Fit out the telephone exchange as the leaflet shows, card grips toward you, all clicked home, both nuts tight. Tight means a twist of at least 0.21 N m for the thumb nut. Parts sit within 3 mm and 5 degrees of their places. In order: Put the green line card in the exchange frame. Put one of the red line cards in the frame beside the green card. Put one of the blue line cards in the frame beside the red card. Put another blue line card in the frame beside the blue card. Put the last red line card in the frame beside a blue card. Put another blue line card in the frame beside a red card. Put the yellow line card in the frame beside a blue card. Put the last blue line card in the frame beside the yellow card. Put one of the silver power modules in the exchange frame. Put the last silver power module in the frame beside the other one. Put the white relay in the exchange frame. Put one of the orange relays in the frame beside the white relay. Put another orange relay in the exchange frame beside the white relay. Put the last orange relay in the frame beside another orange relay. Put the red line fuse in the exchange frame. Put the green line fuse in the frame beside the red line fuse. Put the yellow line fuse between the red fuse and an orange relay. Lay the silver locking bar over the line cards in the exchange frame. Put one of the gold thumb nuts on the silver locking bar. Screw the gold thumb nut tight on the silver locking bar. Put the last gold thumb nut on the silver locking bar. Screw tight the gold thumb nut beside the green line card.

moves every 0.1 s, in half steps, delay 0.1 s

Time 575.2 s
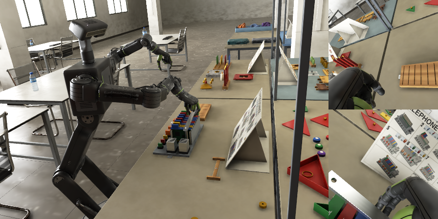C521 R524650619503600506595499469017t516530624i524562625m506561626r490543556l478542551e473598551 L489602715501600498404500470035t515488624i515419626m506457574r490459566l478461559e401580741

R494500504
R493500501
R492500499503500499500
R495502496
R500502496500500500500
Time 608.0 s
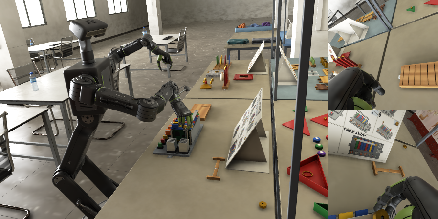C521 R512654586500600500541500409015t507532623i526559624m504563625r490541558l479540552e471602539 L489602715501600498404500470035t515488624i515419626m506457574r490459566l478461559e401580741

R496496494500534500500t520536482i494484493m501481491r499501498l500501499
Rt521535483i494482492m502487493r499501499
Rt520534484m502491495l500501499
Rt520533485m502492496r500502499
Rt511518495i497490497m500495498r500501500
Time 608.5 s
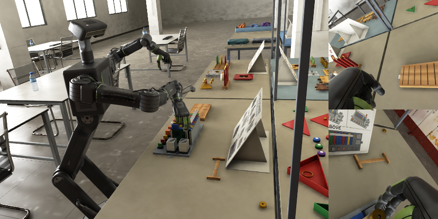C521 R511654585500600499527499404014t509531623i525563625m505559623r490542556l478542551e472599541 L489602714501600498404500470035t515488624i515419626m506457574r490459566l478461559e401580741

R501496498t499500500i499500500m499499500r500499500l500499501e502488501
R499496497t499498500i500502500m499501500e503484499
R499496497t500497500i500504500m499504500e504482502
R498488499t503491500i500510500m499512501r500499502l501500502e504480502
R497478501t506486500i499512500m501515501r500498503l501498503e504476502
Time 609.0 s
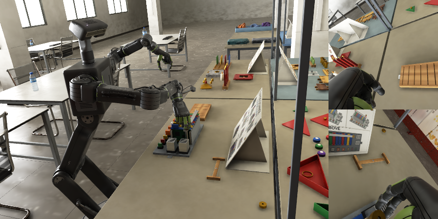C521 R511653585501600500527499404026t508525624i525568626m504564624r490541557l478541552e473595541 L489602715501600498404500470035t515488624i515419626m506457574r490459566l478461559e401580741

R496470500t507489500i499508500r500499506l501499505e504468500
R496462498t504496501r500500504e504460500
R497460497t502501501m501502501r500500502l500500503e505456504
R498464499r500500502e503452503
R498476499m501501500r500500502l500500502e502466505
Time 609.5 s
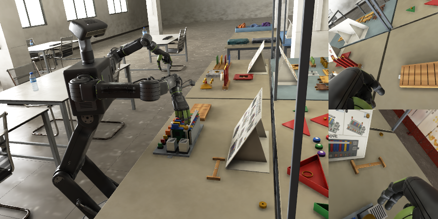C521 R511644585501600500527500404045t515516625i524576626m506576626r490540563l478539558e474584541 L489602715501600498404500470035t515488624i515419626m506457574r490459566l478461559e401580741

R498488499r500500502
Rr500500502
hold
hold
R496498498 B503498504
B512490517
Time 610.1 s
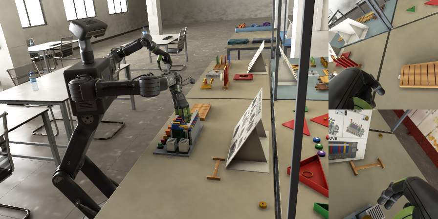C521 R511643585500600500527500404045t515517625i524576626m506576625r490540566l478540559e474582541 L489602715501600498404500470035t515488624i515419626m506457574r490459566l478461559e401580741

B524481534
B535473549
B541469556
B542468557
B538471552
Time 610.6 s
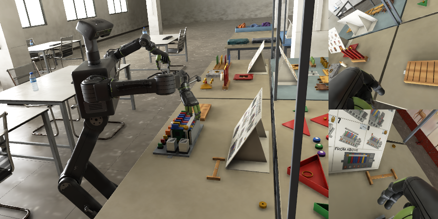C521 R529643591500600500542500409045t515517625i524576626m506576625r490540566l478540559e503582542 L487602715501600499410500456035t515488624i515419626m506457574r490459566l478461559e396580727

B529478541
B516488524
hold
hold
hold
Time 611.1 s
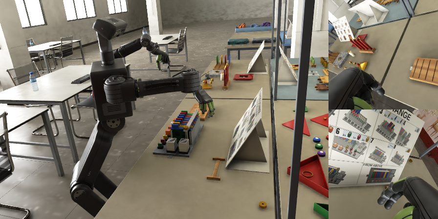C521 R540642598500600500551500414045t515517625i524576626m506576625r490540566l478540559e516582546 L485602718501600498415500447035t515488624i515419626m506457574r490459566l478461559e392580720

hold
hold
hold
hold
hold
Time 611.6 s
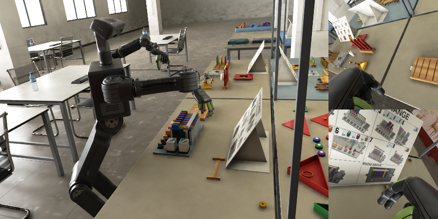C521 R541643598500600500551500414045t515517625i524576626m506576625r490540566l478540559e515582546 L486602717501600498415500447035t515488624i515419626m506457574r490459566l478461559e394580720

hold
hold
R505496474i500501500m500501500e501490481
R512494446500498500500e503484456
R516492422e502482429
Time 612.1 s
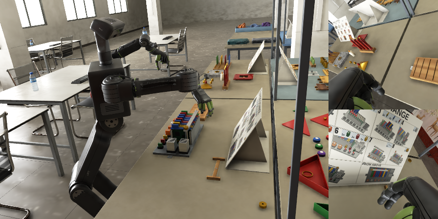C521 R541642595500600500551499414045t515517625i524577626m506577625r490540566l478540559e516580541 L485602718501600498415500447035t515488624i515419626m506457574r490459566l478461559e393580720

R516492407500496500500e498484417
R517488399500496500500
R520488396500496500500
R518492395500496500500
R518490395498496499500e474486413
